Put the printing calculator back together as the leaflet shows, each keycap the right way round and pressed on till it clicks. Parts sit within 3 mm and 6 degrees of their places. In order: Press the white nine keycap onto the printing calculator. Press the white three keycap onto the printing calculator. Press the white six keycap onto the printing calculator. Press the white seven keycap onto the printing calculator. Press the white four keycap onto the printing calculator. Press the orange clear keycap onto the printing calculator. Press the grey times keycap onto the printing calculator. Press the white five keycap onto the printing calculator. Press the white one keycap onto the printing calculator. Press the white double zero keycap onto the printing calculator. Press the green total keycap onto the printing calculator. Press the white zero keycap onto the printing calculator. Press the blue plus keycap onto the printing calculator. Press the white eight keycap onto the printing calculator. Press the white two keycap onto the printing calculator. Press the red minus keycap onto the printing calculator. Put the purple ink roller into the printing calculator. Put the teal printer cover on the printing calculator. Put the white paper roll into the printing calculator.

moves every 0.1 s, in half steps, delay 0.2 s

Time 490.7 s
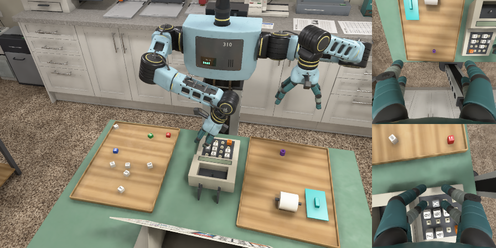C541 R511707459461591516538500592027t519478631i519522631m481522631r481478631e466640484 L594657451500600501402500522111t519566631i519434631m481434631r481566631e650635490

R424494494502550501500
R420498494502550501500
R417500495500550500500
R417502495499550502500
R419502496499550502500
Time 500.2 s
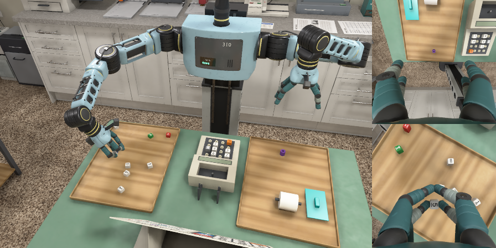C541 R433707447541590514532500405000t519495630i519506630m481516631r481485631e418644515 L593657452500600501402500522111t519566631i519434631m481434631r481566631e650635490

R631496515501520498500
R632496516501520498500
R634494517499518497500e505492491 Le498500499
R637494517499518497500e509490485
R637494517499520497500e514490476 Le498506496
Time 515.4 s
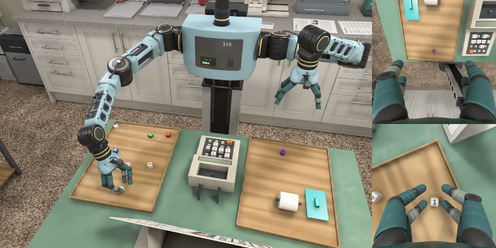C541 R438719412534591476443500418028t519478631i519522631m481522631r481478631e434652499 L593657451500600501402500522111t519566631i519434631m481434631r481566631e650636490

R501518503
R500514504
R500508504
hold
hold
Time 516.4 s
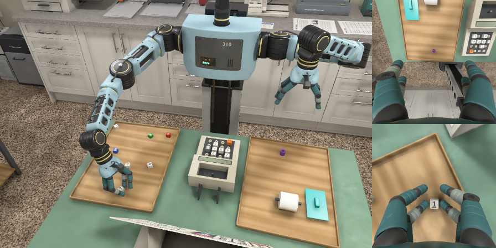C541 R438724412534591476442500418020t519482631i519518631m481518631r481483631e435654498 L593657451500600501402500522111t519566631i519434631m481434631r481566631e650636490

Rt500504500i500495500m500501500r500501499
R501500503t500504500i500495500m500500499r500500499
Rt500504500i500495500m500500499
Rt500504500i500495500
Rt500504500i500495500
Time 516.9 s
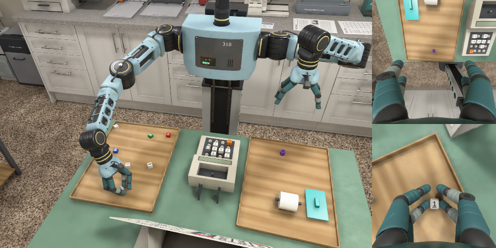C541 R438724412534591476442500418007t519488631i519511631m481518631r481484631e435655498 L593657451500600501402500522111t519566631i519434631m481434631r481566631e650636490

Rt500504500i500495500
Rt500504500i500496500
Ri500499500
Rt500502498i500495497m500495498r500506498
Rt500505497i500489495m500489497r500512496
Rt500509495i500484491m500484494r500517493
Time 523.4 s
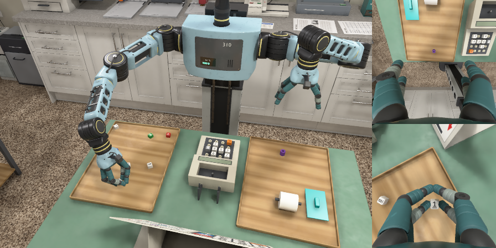C541 R440709413531591472434499425000t519493630i519504630m481516630r481486630e427645504 L593657451500600501402500522111t519566631i519434631m481434631r481566631e650636490

R609480551501530498500
R617490554501530498500e484462523
R619494555499530497500e497460510
R619496555499530497500
R616498556501532498500
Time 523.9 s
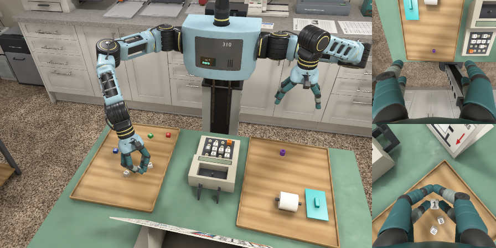C541 R460704421523591466419499441000t519493630i519504630m481516630r481486630e422636510 L593657451500600501402500522111t519566631i519434631m481434631r481566631e650635490

R616496556501532498500
R616496556501532498500
R618494557501532498500
R618494557501532498500
R618494557500532500500e558472453
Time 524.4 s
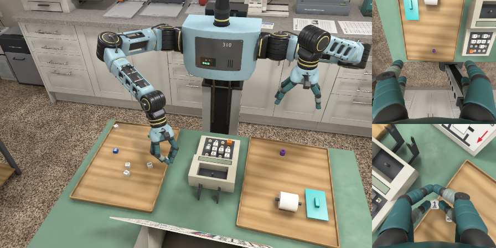C541 R484704432515591462408499460000t519493630i519504630m481516630r481486630e426629507 L593657451500600501402500522111t519566631i519434631m481434631r481566631e649636490

R614496559500532500500e568476450
R611498560498530499500e573480448
R603498554499528497500e573486453
R594498549499526497500e566512456
R591498547500522500500e544602454
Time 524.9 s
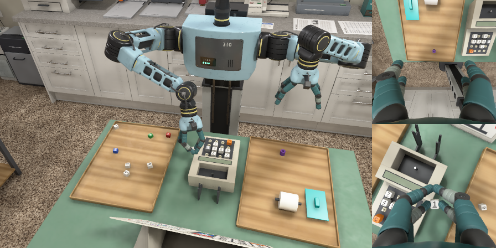C541 R508703443507591459402499481000t519493630i519504630m481516630r481486630e440624497 L593657451500600501402500522111t519566631i519434631m481434631r481566631e650635490

R591498547500524500500e540696461
R591496547498526499500e564744475
R587498545499532497500e600742497
R585500544499534497500e629708519
R576514541500534500500e631666534
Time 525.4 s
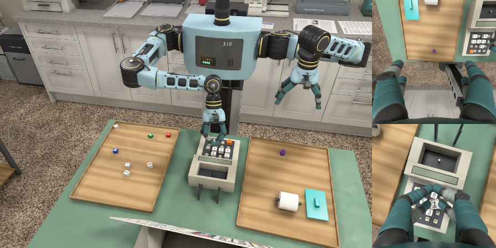C541 R527702452500591458400499497000t519493630i519504630m481516630r481487630e452657489 L593657451500600501402500522111t519566631i519434631m481434631r481566631e650635491

R560528536500532500500e615626546
R538540525499526502500e579588543
R519544516e545558534
R507538509497508501500e521536524
R500528504
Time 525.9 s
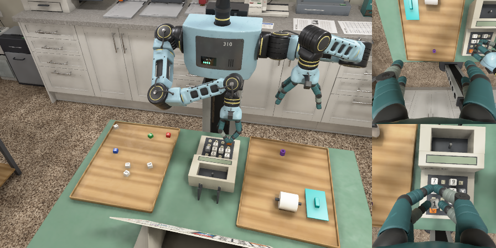C541 R539708458492591459402499518000t519493630i519504630m481516630r481487630e473683496 L594657451500600501402500522111t519566631i519434631m481434631r481566631e650635490

R501516503500502500500
hold
R499502502500500500500
R498500503
hold
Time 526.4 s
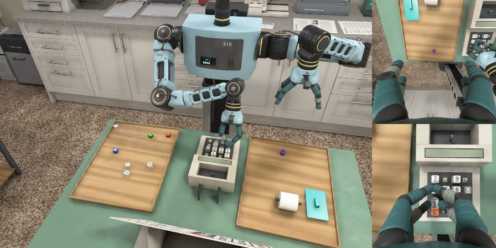C541 R540711459491591459402499519000t519493630i519504630m481516630r481487630e474685498 L594657451500600501402500522111t519566631i519434631m481434631r481566631e650635490

hold
hold
hold
R497500501
hold
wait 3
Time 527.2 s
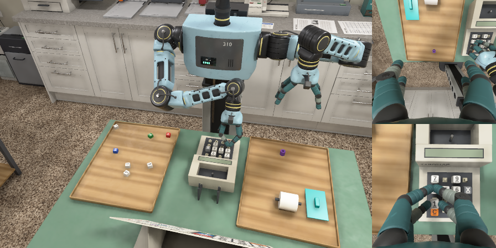C541 R539712458491591459402499519000t519493630i519504630m481516630r481487630e473685498 L593657451500600501402500522111t519566631i519434631m481434631r481566631e650635490

R498498503
hold
R499504502
R499510502
R499514502
R499512502
R497510501
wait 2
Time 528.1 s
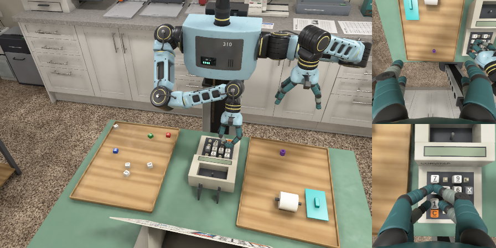C541 R539714458491591459402499519000t519493630i519504630m481516630r481487630e473686499 L593657451500600501402500522111t519566631i519434631m481434631r481566631e650635490

hold
R499500502
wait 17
R498500503500504500500
R496500502500506500500
R497502501
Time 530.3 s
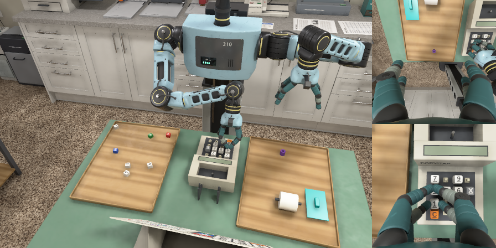C541 R539714458491591459402499519000t519493630i519504630m481516630r481487630e473686499 L593657451500600501402500522111t519566631i519434631m481434631r481566631e650635490

hold
R499502502
R498502503
hold
hold
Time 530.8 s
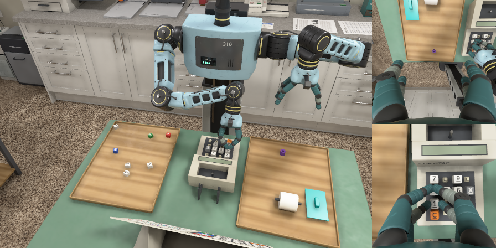C541 R539715458490591460402499522000t519493630i519504630m481516630r481487630e473687499 L593657451500600501402500522111t519566631i519434631m481434631r481566631e650635490

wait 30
R500500500
hold
hold
R499502502
hold
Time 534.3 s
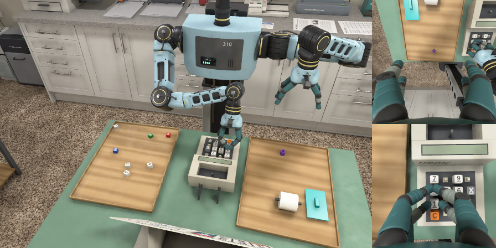C541 R539715458490591460402499522000t519493630i519504630m481516630r481487630e473687499 L593657451500600501402500522111t519566631i519434631m481434631r481566631e650635490

R499504502
R497504501
hold
hold
R498500503
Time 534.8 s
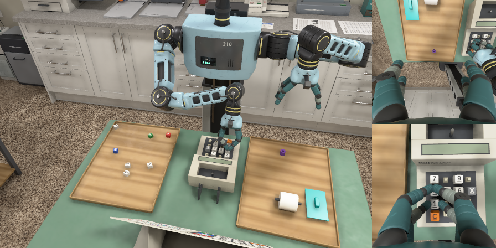C541 R539716458490591460402499522000t519493630i519504630m481516630r481487630e473687500 L593657451500600501402500522111t519566631i519434631m481434631r481566631e650635490

hold
hold
hold
hold
hold
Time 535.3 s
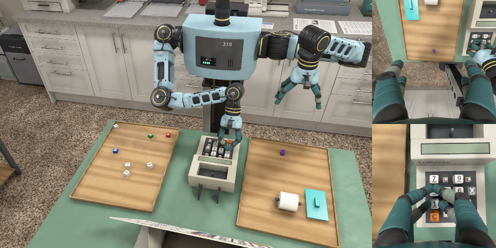C541 R539716458490591460402499522000t519493630i519504630m481516630r481487630e473687500 L593657451500600501402500522111t519566631i519434631m481434631r481566631e650635490

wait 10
R499502502
R499504502
R501506503
R499506502e503508507
R499506502e505512510
R499506502e507514511
hold
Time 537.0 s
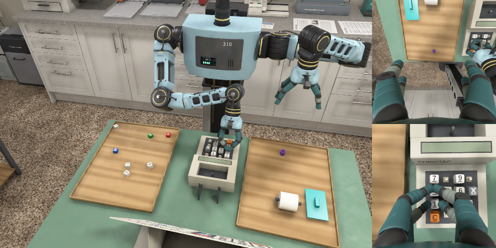C541 R539717458490591460402499521000t519493630i519504630m481516630r481487630e473688501 L593657451500600501402500522111t519566631i519434631m481434631r481566631e650635490

hold
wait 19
R499500502t500507497i500488494m500487495r500512495
R499498502t500505498i500491496m500490497r500509497e507508509
R499494502t500504499i500493497m500493498r500506498e510512511
R499490502t500503499i500495497m500494498r500505498e512512512
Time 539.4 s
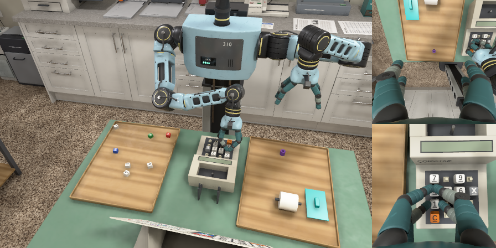C541 R539718458490591460402499522000t519493630i519504630m481516630r481487630e474689502 L593657451500600501402500522111t519566631i519434631m481434631r481566631e650635490

R499488502t500502499i500496498m500495498r500504499
R498488503m500496499r500503499
R498488503t500502499i500497499r500503499
R499490502t500502500m500497499r500502499
Rt500501500
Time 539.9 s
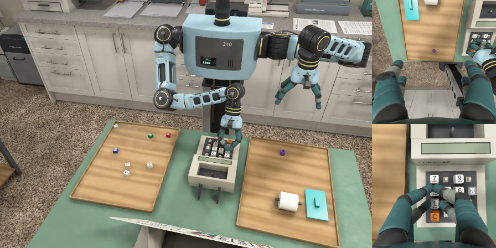C541 R539716458490591460402499522000t519492630i519505630m481516631r481486630e476691503 L594657451500600501402500522111t519566631i519434631m481434631r481566631e650635490

R499496502t500502500r500501500
Rt500502499
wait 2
R498494503t500491500i500511500m500502501r500495501
R498486503
R495470504t500487500i500515500m500508501r500490501
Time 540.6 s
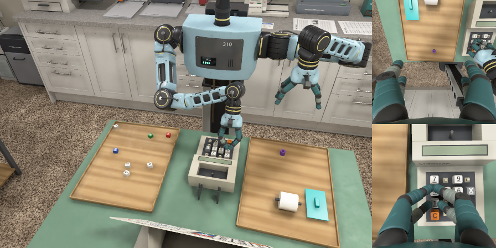C541 R539715458490591460402499522000t519492631i519506631m481514630r481488630e476691503 L593657451500600501402500522111t519566631i519434631m481434631r481566631e650635490

R489458503500498500500
R469452498500496500500
R441454493500494500500e454488491
R412468487500492500500e426492500
R390484485500492500500e406498513
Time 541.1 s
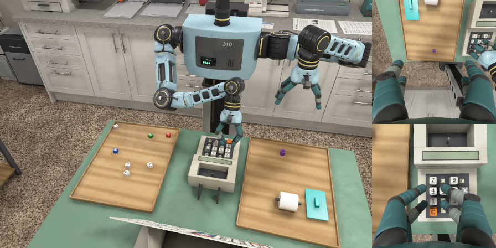C541 R537708458491591459402499520027t519478631i519521631m481522631r481478631e473689502 L594657451500600501402500522111t519566631i519434631m481434631r481566631e650635490

R378496483500492500500e396500526
R371502481499492502500e392498536
R370502480499492502500e394492541
R370500480499492502500e398488546
R371500478500492500500e402484551
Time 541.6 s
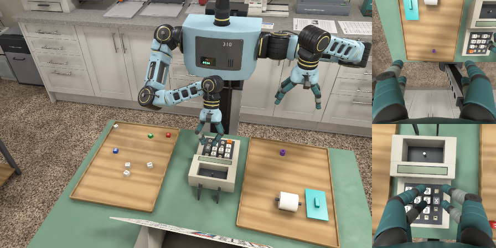C541 R514706454494591459401500514028t519478631i519522631m481522631r481478631e452689507 L593657451500600501402500522111t519566631i519434631m481434631r481566631e650635491

R371502478500492500500e410480553
R369500477500492500500e415474556
R369498477499492502500e421470558
R369498477499492502500e427468559
R368500479499492502500e435466559
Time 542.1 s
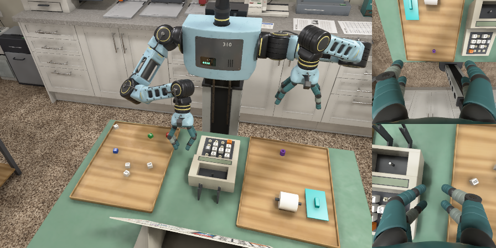C541 R487706449497591459400500508028t519478631i519522631m481522631r481478631e433685518 L593657451500600501402500522111t519566631i519434631m481434631r481566631e650635491

R369502482499492502500e440466557
R370504483500492500500e448466555
R371506481500492500500e457466549
R375508479500492500500
R387516482499492502500
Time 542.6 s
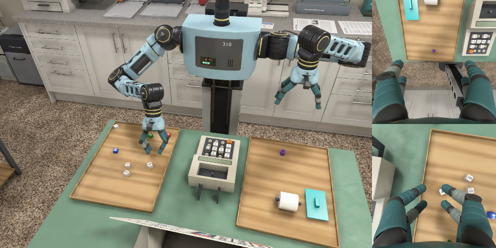C541 R461707444499591459400500502028t519478631i519522631m481522631r481478631e421678530 L593657451500600501402500522111t519566631i519434631m481434631r481566631e650635491

R403526484499492502500
R425534490499492502500
R446538496
R466532498497496501500
R481524500
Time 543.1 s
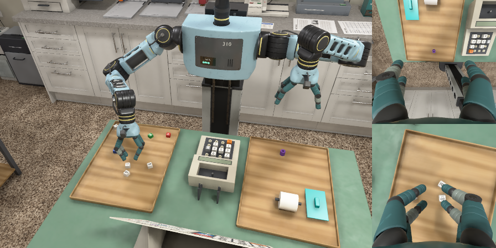C541 R440712441501591459400500496028t519478631i519522631m481522631r481478631e417675536 L593657451500600501402500522111t519566631i519434631m481434631r481566631e650635491

R490512501500498500500
hold
hold
hold
hold
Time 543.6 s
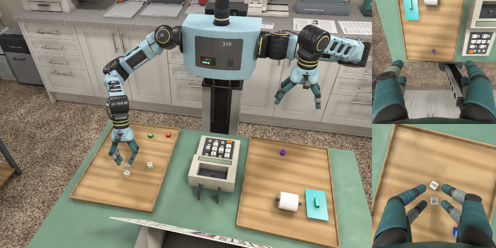C541 R437715440502591459400500494028t519478631i519522631m481522631r481478631e417675537 L593657451500600501402500522111t519566631i519434631m481434631r481566631e650635491

hold
hold
hold
R502500501
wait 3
R499504502
R498508503
R500510504
R501508503
R501506503
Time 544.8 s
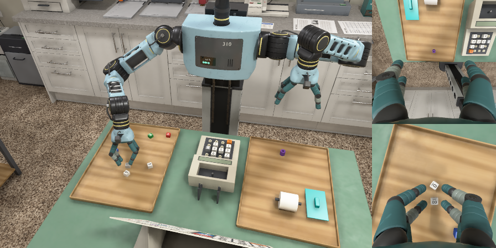C541 R437716440502591459400500494028t519478631i519522631m481522631r481478631e417675537 L593657451500600501402500522111t519566631i519434631m481434631r481566631e650635491

R499504502
hold
hold
R501500503
hold
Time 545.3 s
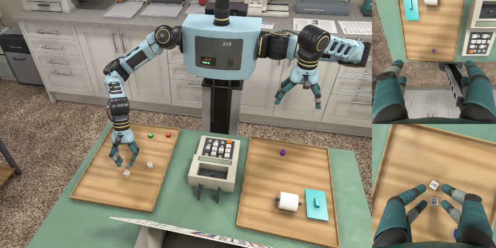C541 R437718440502591459400500494028t519478631i519522631m481522631r481478631e418675537 L593657451500600501402500522111t519566631i519434631m481434631r481566631e650635491

hold
R501504503
R501508503
R499516502
R499520502
R500522500
R501522503
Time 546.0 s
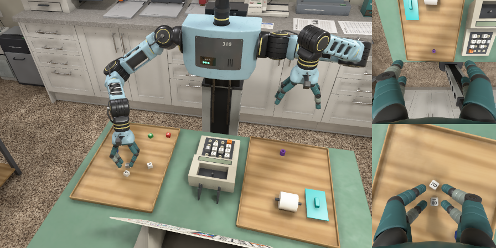C541 R437720440502591459400500494028t519478631i519522631m481522631r481478631e418676537 L593657451500600501402500522111t519566631i519434631m481434631r481566631e650635491

R502520504
R502516504
R501510503
hold
hold
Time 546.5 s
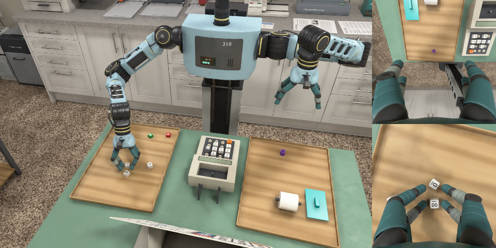C541 R437724440502591459400500494028t519478631i519522631m481522631r481478631e419677538 L593657451500600501402500522111t519566631i519434631m481434631r481566631e650635491

Rt500504500i500496500m500495500r500505500
hold
Rt500504500i500496500
Rt500504500i500496500m500495500r500505500
Rt500504500i500496500m500495500r500505500
Rt500504500i500496500m500495500r500505500
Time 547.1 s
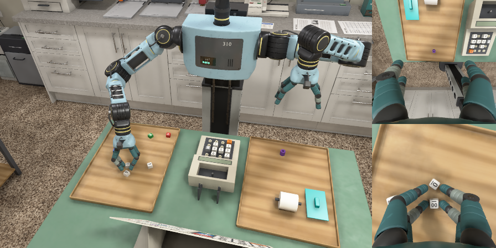C541 R437724441502591459400500494019t519483631i519517631m481517631r481482631e419677538 L593657451500600501402500522111t519566631i519434631m481434631r481566631e650635491

Rt500504501i500496501m500500499r500501500
Rt500504500i500496500m500500499
Rt500504500i500495500
Rt500505500i500495500
Rt500505500i500495500m500501500
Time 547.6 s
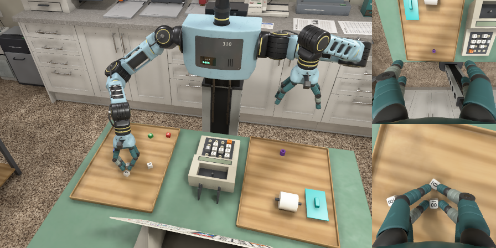C541 R437724441502591459400500494007t519489631i519512631m481517631r481482631e419677538 L593657451500600501402500522111t519566631i519434631m481434631r481566631e650635491

Rt500505500i500495500
Rt500501500i500499500m500499500r500503500
Rt500503498i500495497m500493498r500508497
Rt500506496i500490494m500488496r500513495
Rt500508496i500487493m500485495r500515494
Rm500486495
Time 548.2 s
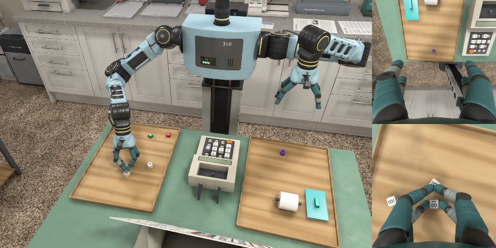C541 R437724440502591459400500494000t519494630i519506630m481516631r481484631e419677538 L593657451500600501402500522111t519566631i519434631m481434631r481566631e650635491

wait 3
R502496501
R502492501
R502488501
R500482500
R499478502500498500500
R499470502500492500500
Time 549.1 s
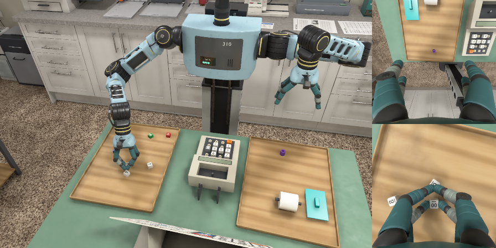C541 R437722440502591459400500494000t519495630i519506630m481515630r481484631e418677538 L593657451500600501402500522111t519566631i519434631m481434631r481566631e650635491

R502464501500486500500
R502460501498476499500
R503456499498468499500
R508452502500460500500
R515450507500456500500
